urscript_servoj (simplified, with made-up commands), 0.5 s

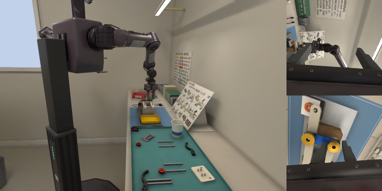R joints 92 11 -128 65 -55 17 -101, 571 -114 987, 0 0 -100, 94 -35 0, 36. L joints 28 107 -82 121 46 34 -12, 429 305 1241, 71 -71 0, 0 0 100, 110. Torso joints 919. Base. Camera -413 -919 1349, 72 65 -26, 67 -74 2
right: servoj([1.6076, 0.1990, -2.2404, 1.1335, -0.9641, 0.2938, -1.7712])
right: rq_move(171)
left: servoj([0.4932, 1.8596, -1.4268, 2.1129, 0.8073, 0.5906, -0.2174])
left: rq_move(0)
set_torso([0.919])
set_base([0.000, 0.000, 0.0000])

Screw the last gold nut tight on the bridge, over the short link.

right: servoj([1.5943, 0.2004, -2.2155, 1.1195, -0.9899, 0.2828, -1.8080])
right: rq_move(203)
left: servoj([0.4939, 1.8598, -1.4255, 2.1135, 0.8055, 0.5898, -0.2173])
set_base([0.000, 0.000, 0.0001])
